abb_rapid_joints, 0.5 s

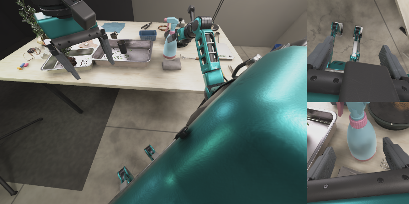R joints 15 36 29 95 32 -69 172, 516 -579 151, 78 -26 -57, -30 -95 2, 93. L joints 107 1 -88 82 -74 94 -98, 403 -76 256, 0 0 -100, 0 -100 0, 94. Torso joints 130. Camera 95 -46 443, 43 -36 -83, -64 -77 0
T_ROB_R: MoveAbsJ [14.8,35.5,29.5,94.7,32.1,-69.4,172.2], vmax, fine, tool0;
T_ROB_R: g_MoveTo 93.0;
T_ROB_L: MoveAbsJ [106.9,1.0,-88.5,81.8,-73.5,94.1,-98.4], vmax, fine, tool0;
T_ROB_L: g_MoveTo 94.0;
Set_torso [130.4];

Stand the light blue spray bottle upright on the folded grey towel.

T_ROB_R: MoveAbsJ [16.3,31.2,31.9,95.7,27.1,-67.9,172.7], vmax, fine, tool0;
T_ROB_L: MoveAbsJ [106.9,1.0,-88.4,81.7,-73.5,94.2,-98.4], vmax, fine, tool0;
